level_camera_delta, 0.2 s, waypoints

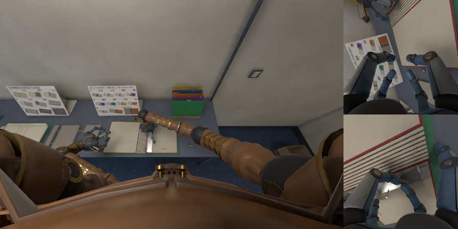R -197 994 399, 0 100 0, 93 0 38, 6, tips 0 -12 163, 121 0 174, 0 13 163, -122 0 174. L -505 845 304, 30 70 65, 44 50 -75, 50, tips 0 35 179, 35 0 179, 0 -35 179, -35 0 179. Base. Head 0 60. Camera 1011, 0 87 49, 100 0 0

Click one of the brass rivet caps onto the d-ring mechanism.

R500503500500500500494t500504497i500500500m500495496r500500500 L500500500500500500501i500500500m500500500r500500500 B500500500
